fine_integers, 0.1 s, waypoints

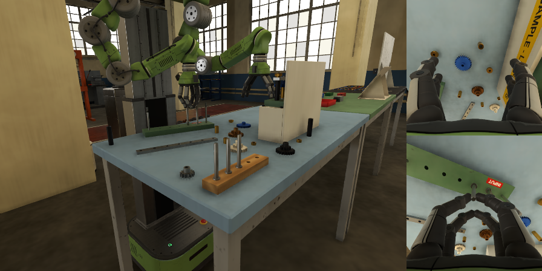R 208 3 978, -1 0 -100, 0 100 0, 4, tips 18 -11 146, 18 9 147, -18 5 145, -18 -5 145. L 406 260 1009, 0 0 -100, 100 0 0, 126, tips 18 74 147, 18 -74 147, -18 -74 147, -18 74 147. Base. Camera 965 -683 1118, -68 68 -27, 72 70 -3
20766,266,97815,3,-31283,36,382,1843,-1069,14649,1842,913,14672,-1842,522,14537,-1842,-547,14531,40631,26049,100888,22228,22181,-39,12610,1842,7401,14657,1842,-7406,14654,-1842,-7406,14654,-1843,7408,14653,0,0,0

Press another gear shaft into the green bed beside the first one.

20848,330,97651,-2,-31403,-2,0,1843,289,14042,1842,-1137,13680,-1842,-1161,13645,-1842,1135,13642,40587,26030,100899,22400,22025,-36,12610,1842,7401,14657,1842,-7406,14654,-1842,-7406,14654,-1842,7409,14653,57,-12,4
